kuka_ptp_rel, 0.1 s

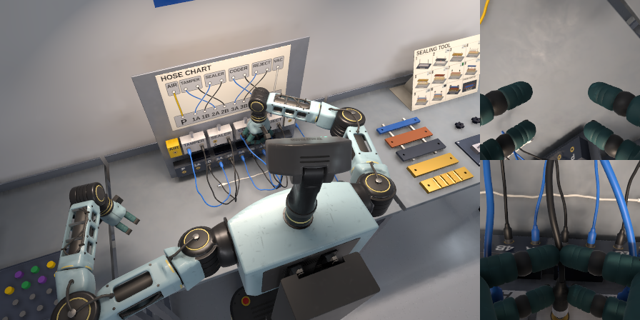R joints 84 24 -82 81 83 -94 -38, 527 -82 198, 2 0 -100, -7 100 0, 0, tips 19 -7 108, 19 7 108, -19 12 108, -19 -11 107. L joints 75 111 -74 118 101 -83 -132, 330 462 221, 9 -12 -99, 76 65 -1, 40, tips 19 28 113, 19 -28 113, -19 -28 112, -19 28 112. Torso joints 789. Base. Camera -204 205 1115, 58 -16 -80, -32 -95 -4

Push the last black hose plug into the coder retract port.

R: PTP_REL {A1 -0.01, A2 -0.61, A3 -0.02, A4 -1.41, A5 -0.10, A6 0.11, A7 -0.80}
L: PTP_REL {A1 -0.06, A2 -0.32, A3 0.01, A4 -0.25, A5 -0.07, A6 -0.05, A7 0.06}
L: GRIP(40.5)
